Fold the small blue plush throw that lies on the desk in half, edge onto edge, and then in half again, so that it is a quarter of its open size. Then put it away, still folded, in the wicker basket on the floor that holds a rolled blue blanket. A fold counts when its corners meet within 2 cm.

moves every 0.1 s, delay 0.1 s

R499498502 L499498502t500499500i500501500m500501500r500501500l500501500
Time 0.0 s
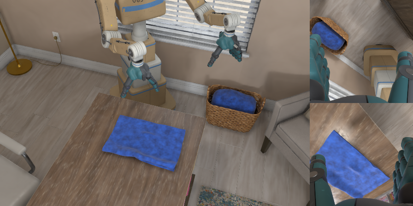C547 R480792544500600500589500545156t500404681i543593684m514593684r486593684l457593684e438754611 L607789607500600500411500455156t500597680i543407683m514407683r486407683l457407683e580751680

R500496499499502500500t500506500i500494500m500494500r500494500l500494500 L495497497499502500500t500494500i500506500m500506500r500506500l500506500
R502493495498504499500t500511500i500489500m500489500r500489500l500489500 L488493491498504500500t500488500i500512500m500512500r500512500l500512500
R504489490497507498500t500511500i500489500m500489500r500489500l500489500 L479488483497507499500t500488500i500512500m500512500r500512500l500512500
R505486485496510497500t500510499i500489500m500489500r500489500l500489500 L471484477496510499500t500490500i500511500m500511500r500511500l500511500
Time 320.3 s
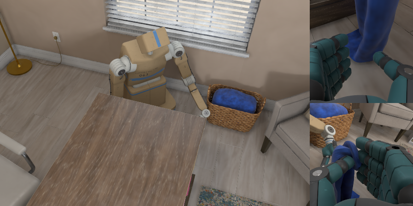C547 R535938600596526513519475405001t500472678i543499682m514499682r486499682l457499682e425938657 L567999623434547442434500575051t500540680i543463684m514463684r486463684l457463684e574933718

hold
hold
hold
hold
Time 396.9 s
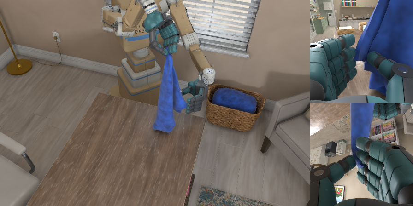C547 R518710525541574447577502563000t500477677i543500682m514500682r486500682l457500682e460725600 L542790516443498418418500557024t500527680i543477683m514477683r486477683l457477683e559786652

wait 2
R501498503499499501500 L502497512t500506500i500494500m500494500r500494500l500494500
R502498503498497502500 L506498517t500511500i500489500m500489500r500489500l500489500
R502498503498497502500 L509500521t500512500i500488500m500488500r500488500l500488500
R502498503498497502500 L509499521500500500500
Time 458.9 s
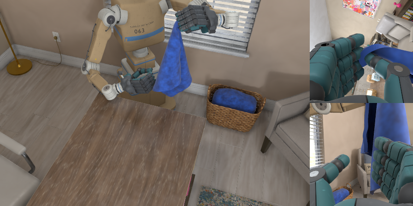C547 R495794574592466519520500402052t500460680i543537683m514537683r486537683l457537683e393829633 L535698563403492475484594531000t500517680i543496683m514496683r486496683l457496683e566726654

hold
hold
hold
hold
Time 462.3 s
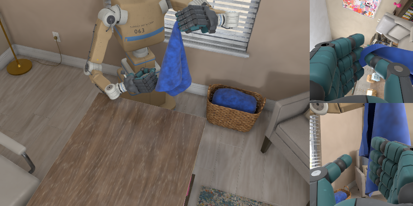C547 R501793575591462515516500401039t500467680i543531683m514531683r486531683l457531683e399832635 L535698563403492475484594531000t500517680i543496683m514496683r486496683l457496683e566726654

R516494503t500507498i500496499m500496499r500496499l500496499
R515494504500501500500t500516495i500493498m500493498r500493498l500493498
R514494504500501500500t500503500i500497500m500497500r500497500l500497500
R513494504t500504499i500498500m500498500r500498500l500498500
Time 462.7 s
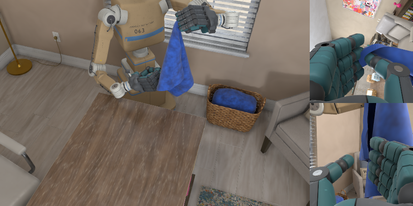C547 R508791576591461513514500401026t500474678i543526682m514526682r486526682l457526682e405835635 L535698563403492475484594531000t500517680i543496683m514496683r486496683l457496683e566726654

R511494503t500496502i500501501m500501501r500501501l500501501
R510495503t500501500i500500501m500500501r500500501l500500501
R510496503t500507499i500498500m500498500r500498500l500498500
R510495504t500500501i500500501m500500501r500500501l500500501
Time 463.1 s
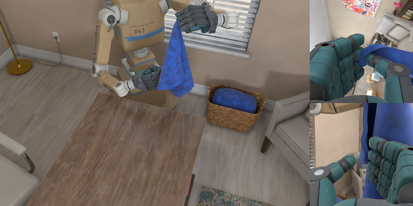C547 R513790576591461513514500401026t500474679i543526683m514526683r486526683l457526683e409835635 L535698563403492475484594531000t500517680i543496683m514496683r486496683l457496683e566726654

R509495504t500496501
R506496503i500501500m500501500r500501500l500501500
hold
R500498501
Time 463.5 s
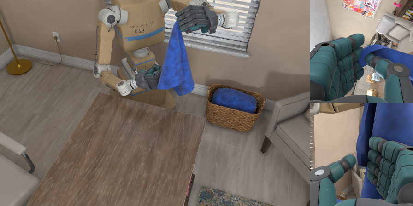C547 R516789577591461513514500401027t500473680i543526684m514526684r486526684l457526684e411836635 L535698563403492475484594531000t500517680i543496683m514496683r486496683l457496683e566726654

hold
Rt500499501
hold
hold
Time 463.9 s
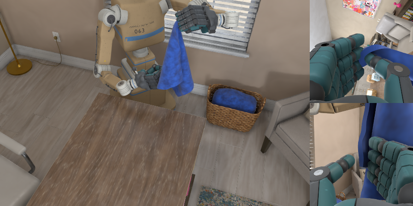C547 R516789577591461513514500401029t500471680i543526683m514526683r486526683l457526683e411836635 L534698563403492475484594531000t500517680i543496683m514496683r486496683l457496683e566726654

hold
hold
hold
hold
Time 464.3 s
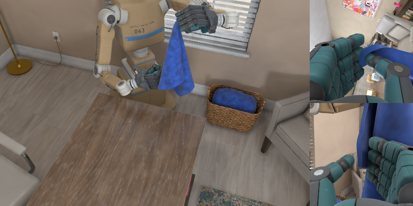C547 R516789577591461513514500401029t500471681i543526683m514526683r486526683l457526683e411836635 L534698563403492475484594531000t500517680i543496683m514496683r486496683l457496683e566726654

hold
hold
hold
hold
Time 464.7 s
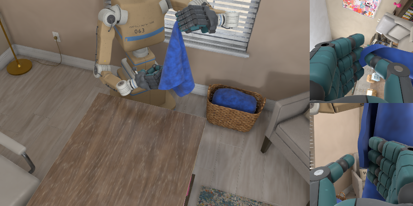C547 R516789577591461513514500401029t500471681i543526683m514526683r486526683l457526683e411836635 L535698563403492475484594531000t500517680i543496683m514496683r486496683l457496683e566726654

hold
hold
hold
hold
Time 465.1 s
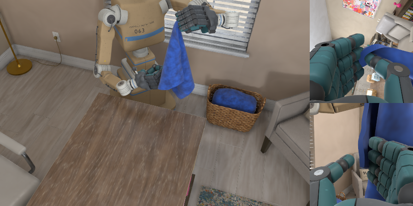C547 R516789577591461513514500401029t500471681i543526683m514526683r486526683l457526683e411836635 L535698563403492475484594531000t500517680i543496683m514496683r486496683l457496683e566726654

hold
hold
hold
hold
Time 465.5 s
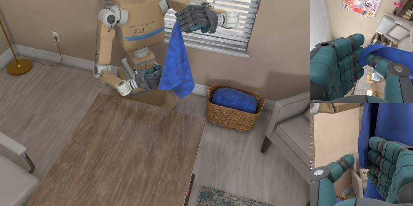C547 R516789577591461513514500401029t500471681i543526683m514526683r486526683l457526683e411836635 L535698563403492475484594531000t500517680i543496683m514496683r486496683l457496683e566726654

hold
hold
hold
hold
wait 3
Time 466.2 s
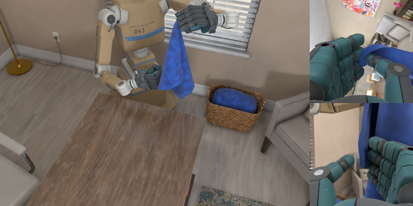C547 R516789577591461513514500401029t500471681i543526683m514526683r486526683l457526683e411836635 L535698563403492475484594531000t500517680i543496683m514496683r486496683l457496683e566726654

hold
hold
hold
hold
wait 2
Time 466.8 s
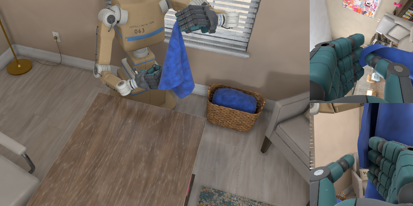C547 R516789577591461513514500401029t500471681i543526683m514526683r486526683l457526683e411836635 L535698563403492475484594531000t500517680i543496683m514496683r486496683l457496683e566726654

hold
R504499502
R508499503
R510499503
R510500503
R508500503
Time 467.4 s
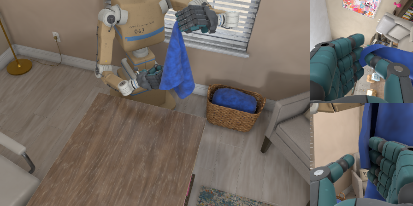C547 R519789577591461513514500401029t500471681i543526683m514526683r486526683l457526683e415837636 L535698563403492475484594531000t500517680i543496683m514496683r486496683l457496683e566726654

R506499502
R504498502
hold
hold
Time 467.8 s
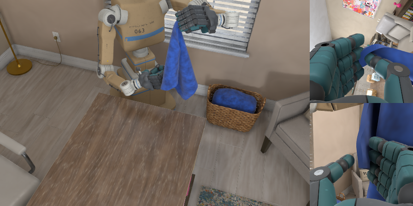C547 R521789578591461513514500401029t500471681i543526683m514526683r486526683l457526683e417837636 L535698563403492475484594531000t500517680i543496683m514496683r486496683l457496683e566726654

hold
hold
hold
hold
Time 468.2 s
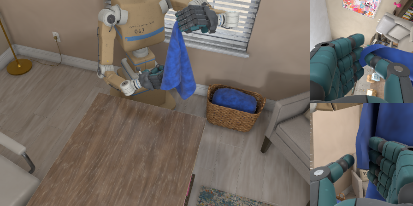C547 R521789578591461513514500401029t500471681i543526683m514526683r486526683l457526683e417837636 L535698563403492475484594531000t500517680i543496683m514496683r486496683l457496683e566726654

hold
hold
hold
R502499502t500503500i500498500m500498500r500498500l500498500
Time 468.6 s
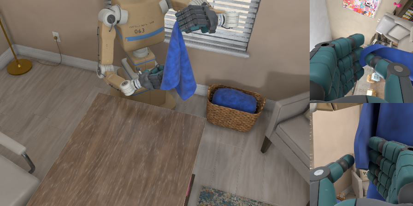C547 R521789578591461513514500401029t500471681i543526683m514526683r486526683l457526683e417837636 L535698563403492475484594531000t500517680i543496683m514496683r486496683l457496683e566726654

R504500504t500505500i500496500m500496500r500496500l500496500
Rt500505500i500496500m500496500r500496500l500496500
Rt500505500i500496500m500496500r500496500l500496500
Rt500505500i500496500m500496500r500496500l500496500
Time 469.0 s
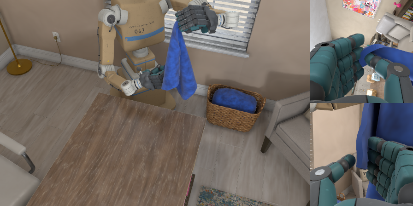C547 R522790578591461513514500401022t500475681i543522683m514522683r486522683l457522683e418837636 L535698563403492475484594531000t500517680i543496683m514496683r486496683l457496683e566726654

Rt500505500i500496500m500496500r500496500l500496500
R501498501t500505500i500496500m500496500r500496500l500496500
Rt500505500i500496500m500496500r500496500l500496500
Rt500505500i500496500m500496500r500496500l500496500
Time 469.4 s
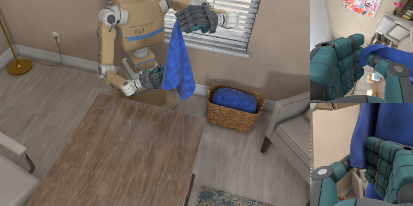C547 R522790578591461513514500401013t500479680i543518683m514518683r486518683l457518683e418837636 L534698563403492475484594531000t500517680i543496683m514496683r486496683l457496683e566726654

R500498502t500505500i500496500m500496500r500496500l500496500
Rt500505500i500496500m500496500r500496500l500496500
Rt500505500i500496500m500496500r500496500l500496500
Rt500505500i500496500m500496500r500496500l500496500
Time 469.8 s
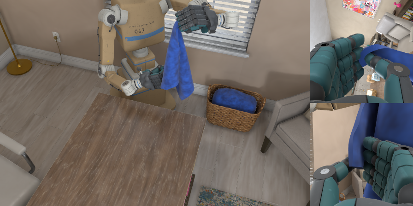C547 R522790578591461513514500401003t500484680i543513683m514513683r486513683l457513683e418837636 L535698563403492475484594531000t500517680i543496683m514496683r486496683l457496683e566726654

Rt500505500i500496500m500496500r500496500l500496500
Rt500506499i500496500m500496500r500496500l500496500
Rt500501499i500495500m500495500r500495500l500495500
Ri500494500m500499500r500494500l500494500
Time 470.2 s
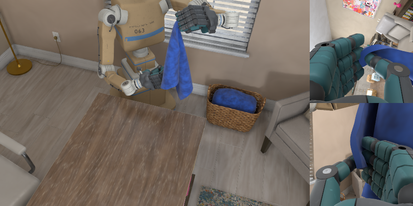C547 R522790578591461513514500401000t500486681i543511684m514511684r486511684l457511684e418837636 L535698563403492475484594531000t500517680i543496683m514496683r486496683l457496683e566726654

Ri500494499r500494499l500494499
Rt500508497i500497498m500497498r500497498l500497498
Rt500517493i500494497m500494497r500494497l500494497
Rt500526487i500491495m500491495r500491495l500491495
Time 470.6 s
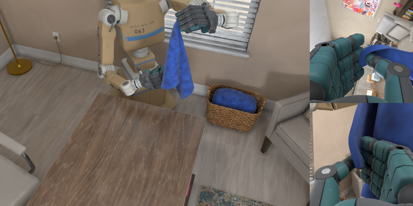C547 R522790578591461513514500401000t500484681i543509684m514509684r486509684l457509684e418837636 L535698563403492475484594531000t500517680i543496683m514496683r486496683l457496683e566726654

Rt500527486i500489495m500489495r500489495l500489495
hold
hold
hold
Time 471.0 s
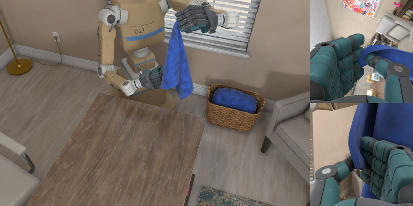C547 R522790578591461513514500401000t500486681i543508683m514508683r486508683l457508683e418837636 L535698563403492475484594531000t500517680i543496683m514496683r486496683l457496683e566726654

hold
hold
hold
hold
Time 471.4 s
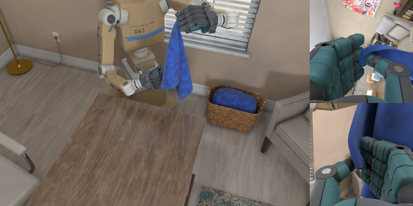C547 R522790578591461513514500401000t500486681i543508683m514508683r486508683l457508683e418837636 L535698563403492475484594531000t500517680i543496683m514496683r486496683l457496683e566726654

hold
hold
hold
hold
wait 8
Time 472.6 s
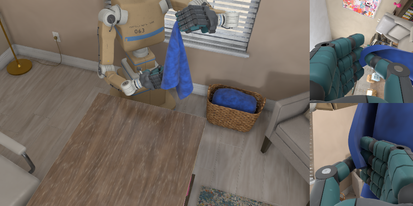C547 R522790578591461513514500401000t500486680i543508683m514508683r486508683l457508683e418837636 L535698563403492475484594531000t500517680i543496683m514496683r486496683l457496683e566726654

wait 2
R498497502497502501500 L503503506500497500500e517539496
R495496502494503502500 L507507506499495499500
R494496502491504502500 L514514505498494499500
R491493502488506503500 L518513503497493499500
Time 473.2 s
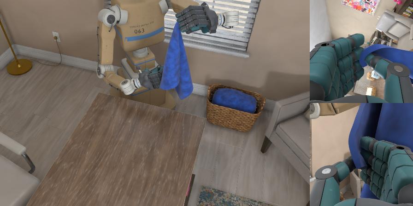C547 R521789578592464512511494401000t500486680i543508683m514508683r486508683l457508683e415837636 L537700563405493470484594530000t500517680i543496683m514496683r486496683l457496683e574742654

R487492503485508504500 L521517502497491498500
R485491503483509504500 L526520501497489498500
R485491502481510505500 L529523499497487498500
R485491502480511505500 L530523499497487497500
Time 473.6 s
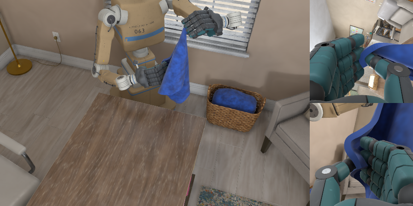C547 R515786579596472508500471404000t500486680i543508683m514508683r486508683l457508683e404834635 L547709562410495456483596523000t500517680i543496683m514496683r486496683l457496683e583758658

R484491503480510505500 L530523499496488497500
R484490503481510505500 L530522499496488497500
R485491503481510505500 L528525498497488497500
R485491503480509506500 L526527498497489497500
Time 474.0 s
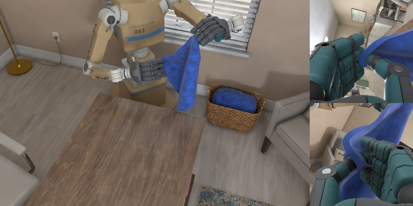C547 R508783579598482499489444418000t500486680i543508683m514508683r486508683l457508683e390828634 L561720560420496440484598515000t500517680i543496683m514496683r486496683l457496683e590770665

R485491502480509507500 L523530498497491496500
R485491502480508507500 L519533499498492496500
R485492503481507508500 L515536499498493495500
R486492503481506510500 L513538499498495495500
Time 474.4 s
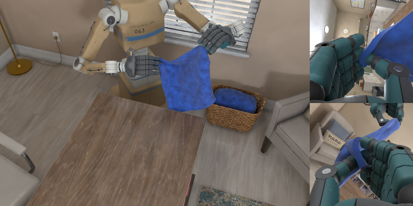C547 R502781580599493490488421440000t500486680i543508683m514508683r486508683l457508683e375817633 L570734558429498430489599509000t500517680i543496683m514496683r486496683l457496683e592781670

R486493503481506510500 L511540499499496495500
R486493502481506510500 L511541499499495495500
R487492502481506510500 L510539499499495495500
R487492503481506510500 L510538500499496496500
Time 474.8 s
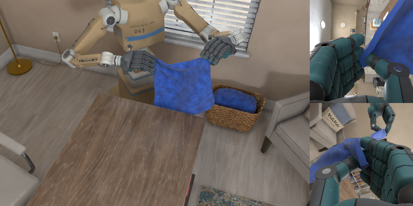C547 R496778580598505481498406466000t500486680i543508683m514508683r486508683l457508683e361799631 L575752557434502425496600507000t500517680i543496683m514496683r486496683l457496683e592792675

R488493503483506509500 L510535500499496496500
R489494502486505508500 L509530500499496496500
R491494502488504506500 L506522500499497497500
R492495503491503504500 L504517500500498498500
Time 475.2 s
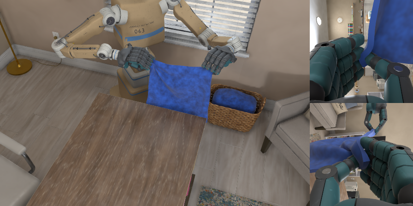C547 R491776581595513472510401489000t500486680i543508683m514508683r486508683l457508683e352779632 L579767556439504421501600504000t500517680i543496683m514496683r486496683l457496683e591799678

R495496503494502503500 L503511501500499498500
hold
L501499502
hold
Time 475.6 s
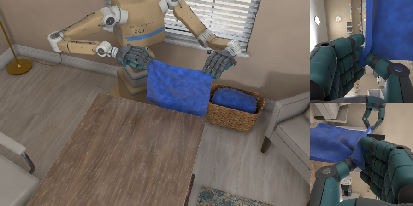C547 R490776581594514469514401496000t500486680i543508683m514508683r486508683l457508683e351774632 L580772555440505420503600504000t500517680i543496683m514496683r486496683l457496683e591800679

hold
hold
R498497504
hold
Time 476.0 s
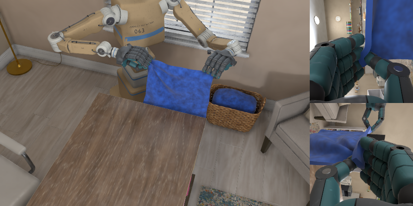C547 R490776581594514469513401496000t500486680i543508683m514508683r486508683l457508683e351773633 L580772555440506420503600504000t500517680i543496683m514496683r486496683l457496683e591800679

R498497504500500500500
hold
hold
hold
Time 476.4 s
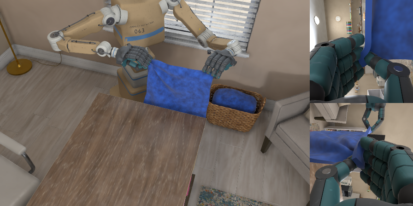C547 R490776581594514469513401496000t500486680i543508683m514508683r486508683l457508683e351772633 L580772555440506420503600504000t500517680i543496683m514496683r486496683l457496683e591800679

hold
hold
hold
hold
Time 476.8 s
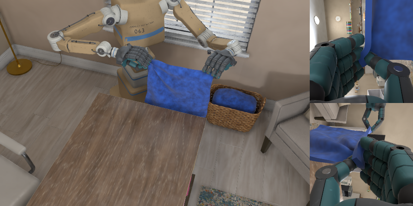C547 R490776581594514469513401496000t500486680i543508683m514508683r486508683l457508683e351772633 L580772555440506420503600504000t500517680i543496683m514496683r486496683l457496683e591800679

hold
hold
hold
hold
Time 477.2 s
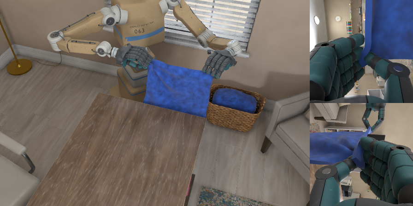C547 R490776581594514469513401496000t500486680i543508683m514508683r486508683l457508683e351772633 L580772555440506420503600504000t500517680i543496683m514496683r486496683l457496683e591800679

hold
hold
hold
hold
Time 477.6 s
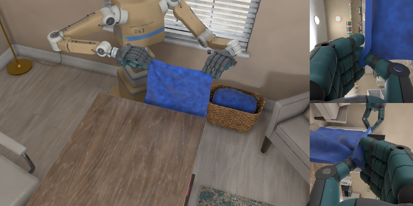C547 R490776581594514469513401496000t500486680i543508683m514508683r486508683l457508683e351772633 L580772555440506420503600504000t500517680i543496683m514496683r486496683l457496683e591800679

hold
hold
hold
hold
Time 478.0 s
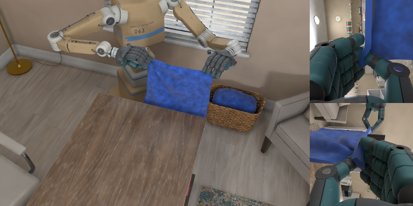C547 R490776581594514469513401496000t500486680i543508683m514508683r486508683l457508683e351773633 L580772555440506420503600504000t500517680i543496683m514496683r486496683l457496683e591800679

hold
hold
hold
hold
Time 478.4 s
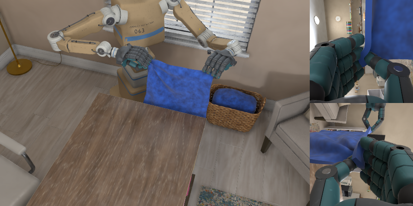C547 R490776581594514469513401496000t500486680i543508683m514508683r486508683l457508683e351772633 L580772555440506420503600504000t500517680i543496683m514496683r486496683l457496683e591800679

hold
hold
hold
hold
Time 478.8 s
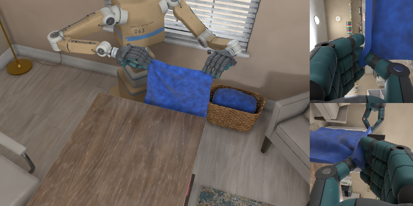C547 R490776581594514469513401496000t500486680i543508683m514508683r486508683l457508683e351772633 L580772555440506420503600504000t500517680i543496683m514496683r486496683l457496683e591800679

hold
hold
hold
hold
